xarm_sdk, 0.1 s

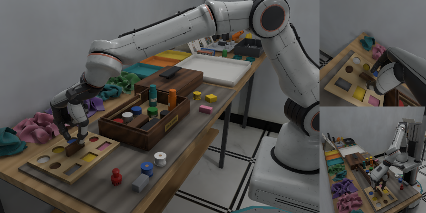R 695 356 74, 0 0 -100, 100 -7 0, 16, tips 21 41 176, 22 93 178, 9 62 105, -14 57 94, -30 56 85. Camera 150 904 536, 38 -81 -44, -90 -43 1
arm.set_servo_cartesian([695.3, 356.4, 74.3, -179.8, 0.2, 85.8])
arm.set_gripper_position(99)
arm.move_thumb(21.3, 40.6, 176.4)
arm.move_index(21.9, 93.4, 177.7)
arm.move_middle(9.2, 62.0, 105.5)
arm.move_ring(-14.0, 57.5, 93.9)
arm.move_little(-30.1, 55.5, 84.6)

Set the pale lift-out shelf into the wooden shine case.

arm.set_servo_cartesian([695.8, 356.1, 60.1, -179.9, 0.0, 85.7])
arm.set_gripper_position(102)
arm.move_thumb(21.4, 39.9, 176.5)
arm.move_index(21.9, 93.4, 177.6)
arm.move_middle(9.1, 62.2, 105.8)
arm.move_ring(-14.0, 57.6, 94.1)
arm.move_little(-29.7, 55.4, 85.1)
